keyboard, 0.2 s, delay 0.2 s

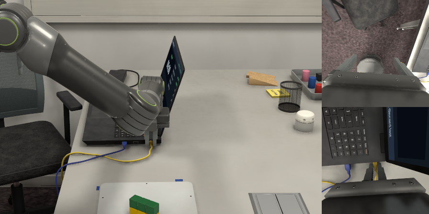R -29 755 1532, -2 97 24, 100 0 5, 12. L -530 579 1709, 0 100 0, 100 0 1, 110. Camera 778, 0 38 92, 100 0 0

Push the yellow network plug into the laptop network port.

R> s1 z14
